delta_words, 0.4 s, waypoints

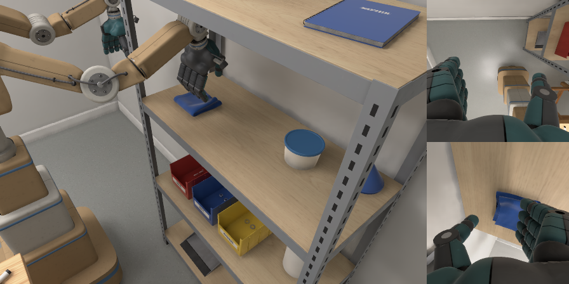R -21 576 1021, 14 93 33, -68 33 -66, 93, tips 0 -60 181, 43 59 184, 14 59 184, -14 59 184, -43 59 184. L -450 672 1457, 0 100 0, 61 0 -79, 156, tips 0 97 180, 43 -93 183, 14 -93 183, -14 -93 183, -43 -93 183. Camera 1718, 0 65 76, 100 0 0

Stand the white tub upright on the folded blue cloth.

R right 15 up 16 near 45 tipaway 2 ccw 7 tipright 14 open 53t500469499i500526500m500526500r500526500l500526500 L right 1 tipaway 0
